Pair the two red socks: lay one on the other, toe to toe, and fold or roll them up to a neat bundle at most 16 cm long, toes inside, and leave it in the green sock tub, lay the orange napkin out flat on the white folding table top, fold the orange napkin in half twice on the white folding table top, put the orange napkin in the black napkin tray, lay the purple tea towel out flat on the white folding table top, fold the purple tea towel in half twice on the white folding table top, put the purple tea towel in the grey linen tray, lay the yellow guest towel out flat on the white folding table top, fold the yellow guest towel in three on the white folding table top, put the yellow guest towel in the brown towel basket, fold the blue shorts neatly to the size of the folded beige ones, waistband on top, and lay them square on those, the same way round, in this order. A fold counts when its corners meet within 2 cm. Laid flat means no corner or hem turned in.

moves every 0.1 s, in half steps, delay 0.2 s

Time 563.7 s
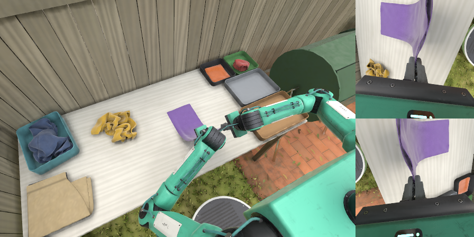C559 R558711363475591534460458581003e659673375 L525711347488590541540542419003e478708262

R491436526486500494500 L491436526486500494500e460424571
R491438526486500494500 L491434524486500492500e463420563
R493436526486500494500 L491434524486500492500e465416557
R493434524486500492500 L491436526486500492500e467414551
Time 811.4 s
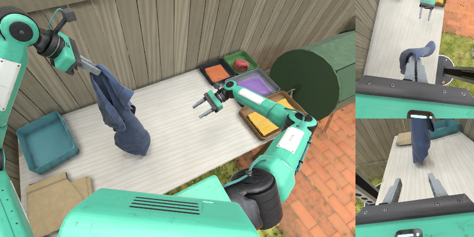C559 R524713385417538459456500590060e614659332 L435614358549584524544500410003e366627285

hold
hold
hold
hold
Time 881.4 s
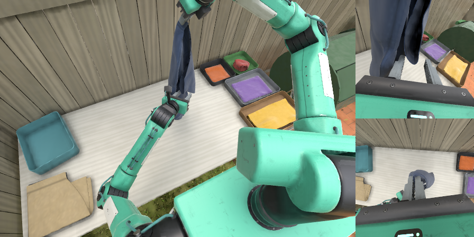C559 R502599403463584541575500566003e603598383 L508679389544534583590489457044e436704277

hold
hold
hold
hold
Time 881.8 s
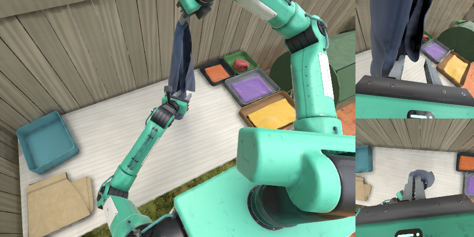C559 R502599403463584541575500566003e603598383 L508679389544534583590489457044e436704277

hold
hold
hold
hold
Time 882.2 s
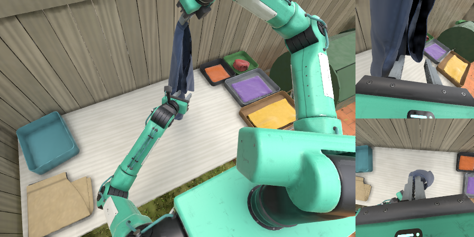C559 R502599403463584541575500566003e603598383 L508679389544534583590489457044e436704277

hold
hold
hold
hold
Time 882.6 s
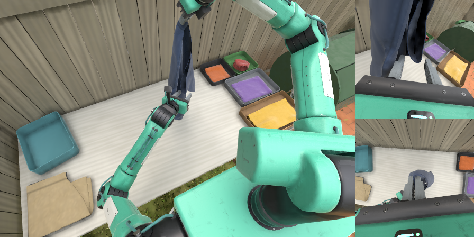C559 R502599403463584541575500566003e603598383 L508679389544534583590489457044e436704277

hold
hold
hold
hold
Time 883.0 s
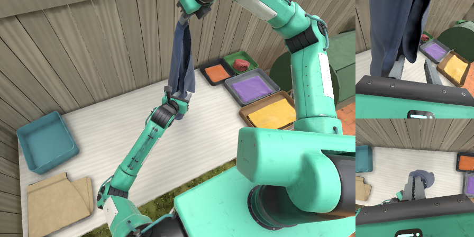C559 R502599403463584541575500566003e603598383 L508679389544534583590489457044e436704277

hold
hold
hold
hold
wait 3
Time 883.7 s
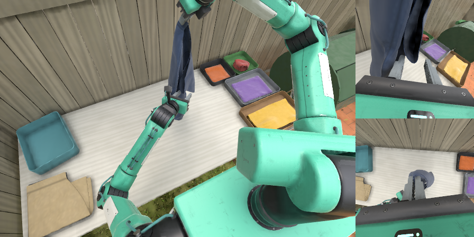C559 R502599403463584541575500566003e603598383 L508679389544534583590489457044e436704277

hold
hold
hold
hold
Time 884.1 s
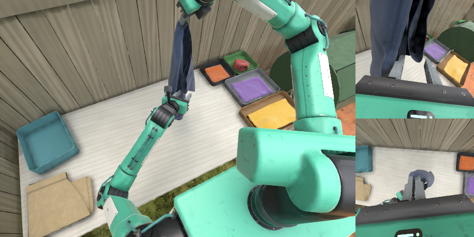C559 R502599403463584541575500566003e603598383 L508679389544534583590489457044e436704277

L506490500500500500505
L512484506
L514478510500500500497
L512478512
L506486508
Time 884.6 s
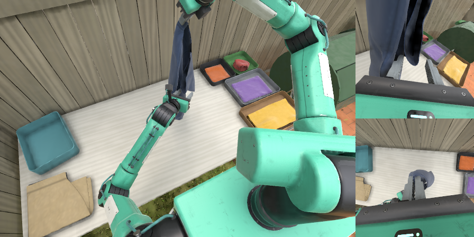C559 R502599403463584541575500566003e603598383 L510677391544534583590489457049e437704279

hold
hold
hold
L500496496
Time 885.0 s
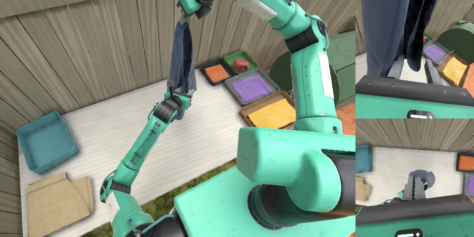C559 R502599403463584541575501566003e603598383 L511675392544534583590489457046e439703282

hold
hold
hold
hold
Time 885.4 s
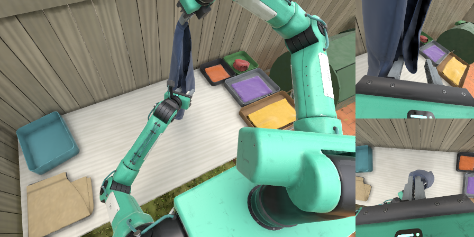C559 R502599403463584541575500566003e603598383 L511674392544534583590489457046e439703282

hold
hold
hold
hold
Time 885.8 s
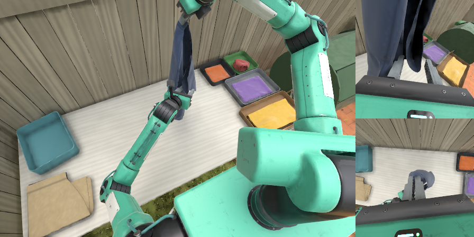C559 R502599403463584541575500566003e603598383 L511674392544534583590489457046e439703282

hold
hold
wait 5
L500498498500500500474
L498498500500500500467
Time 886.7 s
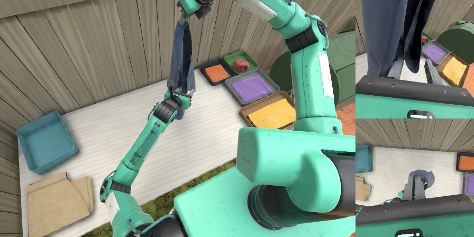C559 R502599403463584541575500566003e603598383 L511674392544534583590489457046e439703282

L498496500
hold
hold
L500498498500500500495
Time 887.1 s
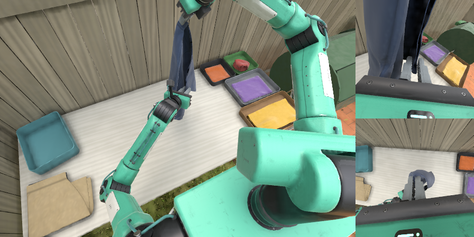C559 R502599403463584541575500566003e603598383 L511674393544534583590489457013e438702283

hold
hold
L500498496500500500495
hold
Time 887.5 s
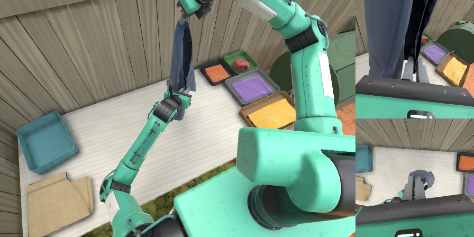C559 R502599403463584541575500566003e603598383 L511674393544534583590489457008e438702283

hold
hold
L500498498
hold
